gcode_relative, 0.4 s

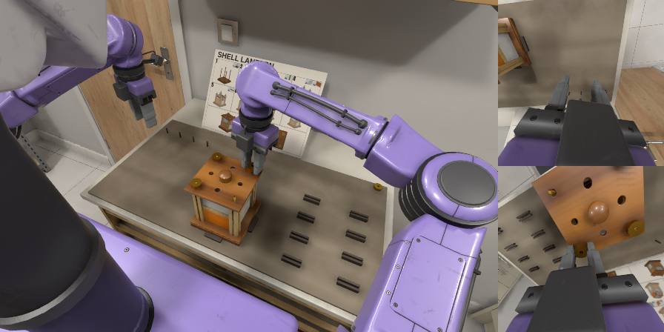R 446 15 192, 0 0 -100, 24 97 0, 26. L 461 345 217, 0 0 -100, 28 96 0, 44. Base. Camera 39 -136 626, 65 26 -71, 40 -92 3

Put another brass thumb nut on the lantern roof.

T1 G91 G1 X0.4 Y0.3 Z-5.1 A0.0 B0.0 C0.0 S0.2
